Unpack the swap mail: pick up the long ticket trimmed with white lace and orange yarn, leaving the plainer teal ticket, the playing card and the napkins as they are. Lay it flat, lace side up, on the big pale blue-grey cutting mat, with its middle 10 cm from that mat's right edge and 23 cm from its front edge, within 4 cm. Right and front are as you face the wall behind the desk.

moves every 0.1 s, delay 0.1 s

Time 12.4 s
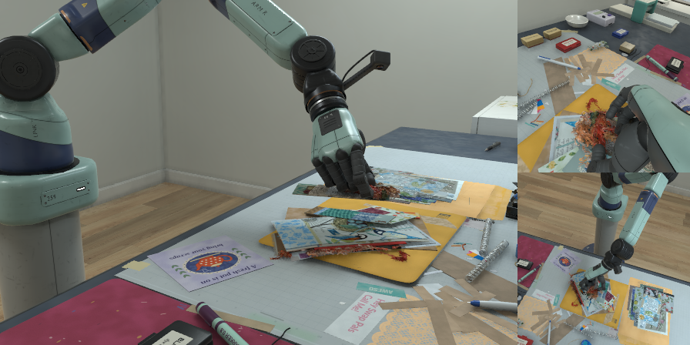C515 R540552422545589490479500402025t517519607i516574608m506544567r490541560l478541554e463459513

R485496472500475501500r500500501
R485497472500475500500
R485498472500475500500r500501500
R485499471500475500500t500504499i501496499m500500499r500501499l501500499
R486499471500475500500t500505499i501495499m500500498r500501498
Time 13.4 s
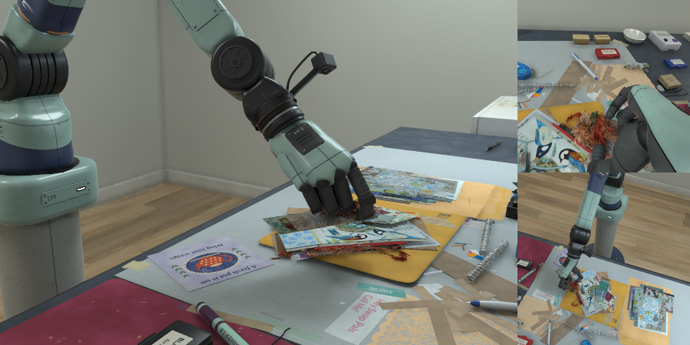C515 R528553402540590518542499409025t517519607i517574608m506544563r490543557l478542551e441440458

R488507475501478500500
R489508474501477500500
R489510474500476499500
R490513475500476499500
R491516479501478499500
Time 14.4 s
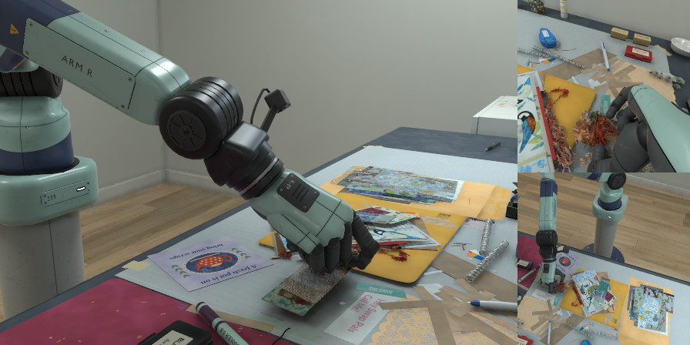C515 R521564388526590535581500442025t516520607i516574608m506544564r490543557l478542552e400476403

Rm500500503r500499502l501499502
hold
Ri501496498
Rt500503499i501495498
R500502500t500504499i501494498m500500499r499501499l500500499
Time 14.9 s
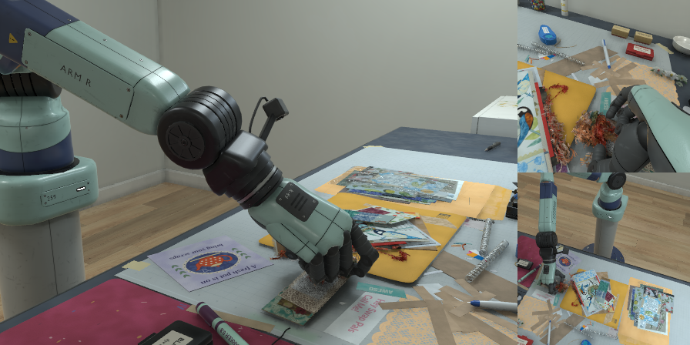C515 R521566388526590535582499442025t516519606i516574608m506544567r490541559l479540554e400478402

R500505500t500505499m500500497r499501498l500501498
R500509500i501493498
R500510500m500500498r500501498
R500509500m500501498l500500499
hold
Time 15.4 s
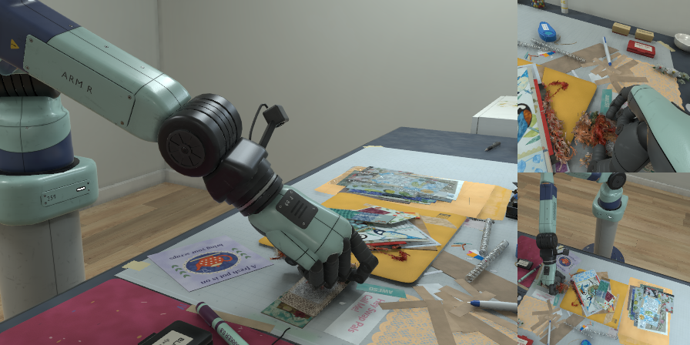C515 R521568388526590536582500442025t516519607i517574608m506545564r490543557l478541552e400479402

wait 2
Rt500504499i500496499
Rt500501500i500499500
Rt499498500i500502500
Rt499496501i500504500
hold
R500500500t500499500m500499502r500499502l500500501
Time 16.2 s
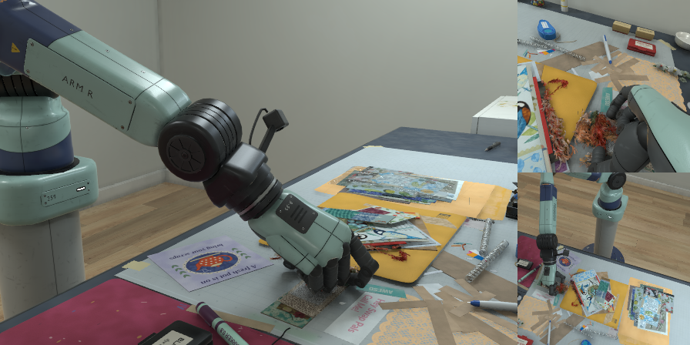C515 R521569388526590535582500442030t516516607i517577608m506545563r490543556l478541551e401480401

Rm500498506l500499503
Ri499501500m500498507r500498506
R500499500m500499507r500499504l501498505
R500497500m500500505l501500503
R500492500m500501504r500500502l500501503
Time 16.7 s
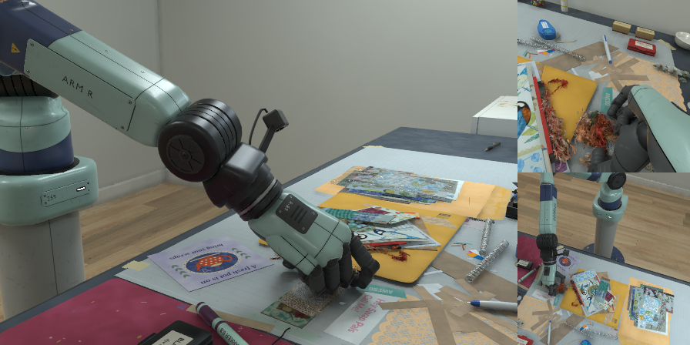C515 R521569388526590535582500442030t516516607i516579608m506543572r490541562l478539557e400480402

R499484500501500500500r500500502l500500502
R497475499503500499500m500500501r500500502
R493467496507500496500r500500502
R488461493512500492500l501500501
R481457490516500489500r500500502e449533487
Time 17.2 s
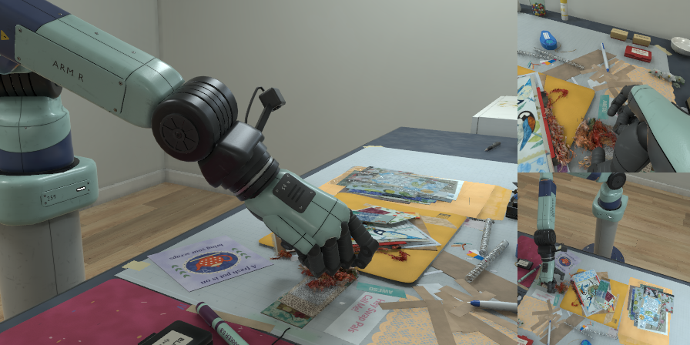C515 R519559387529587540581500442030t516516607i516579608m506543574r490541565l478539559e394479401

R474455487519500487500
R468457485519500487500
R465462483519500487500l500499500
R465469484517499488500
R470477486514499490500
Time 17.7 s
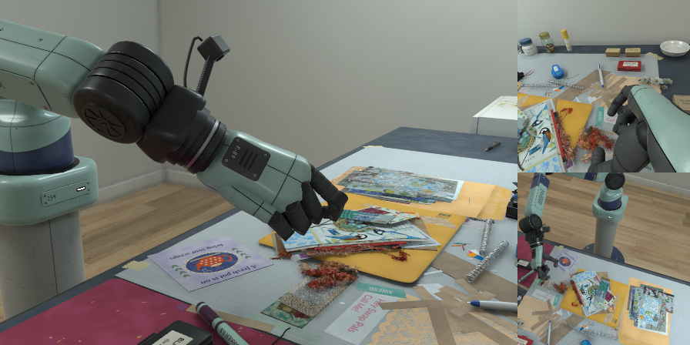C515 R508543383542569559581500442030t516516607i516579608m506543574r490541566l479539559e374494398

R480486491509499493500
hold
hold
hold
R500500500
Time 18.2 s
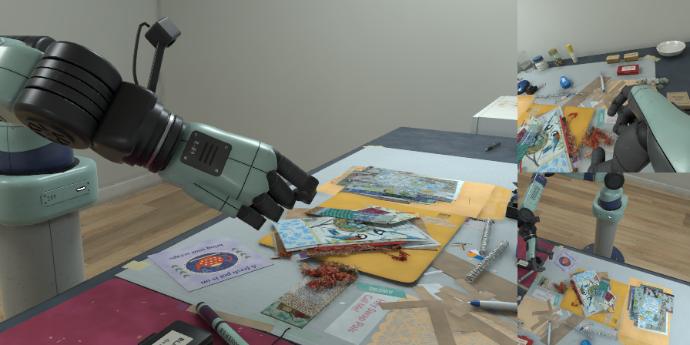C515 R504539381546562564582500442030t516516607i516579608m506543574r490541566l479539559e368499398

hold
hold
hold
hold
hold
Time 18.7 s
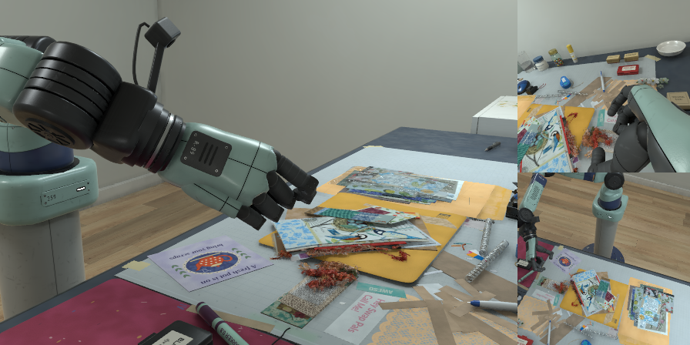C515 R504539381546561564582500442030t516516607i516579608m506543574r490541566l479539559e368499398

hold
hold
hold
hold
hold
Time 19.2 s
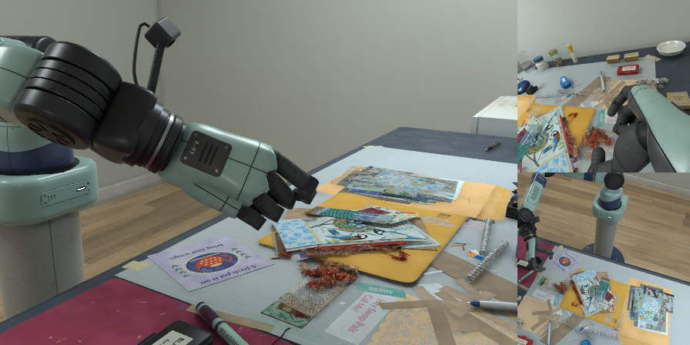C515 R504539381546561564582500442030t516516607i516579608m506543574r490541566l479539559e368499398

done
